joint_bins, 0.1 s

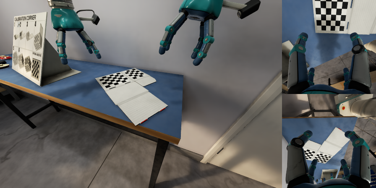R joints 76 42 -57 101 90 -90 -44, 448 -89 981, -1 22 -98, -44 87 20, 107, tips 0 -61 124, 59 0 124, 0 59 124, -59 0 124. L joints 72 51 -56 88 -97 98 -45, 519 250 953, 0 0 -100, -6 -100 0, 126, tips 0 73 123, 73 0 123, 0 -73 123, -73 0 123. Torso joints 429. Base. Head 3 36. Camera 165 5 1038, 81 4 -58, 5 -100 0

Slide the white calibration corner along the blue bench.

118 132 134 129 125 129 112 225 128 128 128 128 128 128 128 128 128 128 128 128 132 114 124 111 124 126 124 255 128 128 128 128 128 128 128 128 128 128 128 128 129 128 128 128 128 128
